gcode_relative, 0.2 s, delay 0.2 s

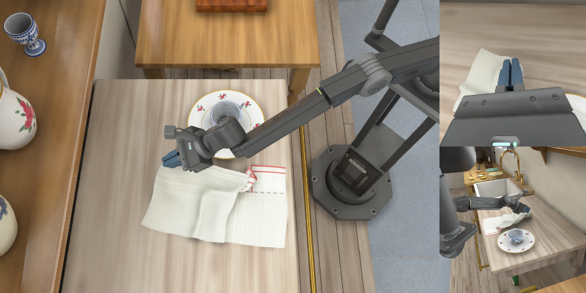R 706 -318 109, 68 -44 -58, -51 -86 5, 2. Camera 862 46 1039, -27 -30 -92, -72 70 -2

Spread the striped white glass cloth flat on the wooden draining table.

G91 G1 X5.9 Y3.3 Z13.3 A-1.6 B-1.6 C1.7 S2.7
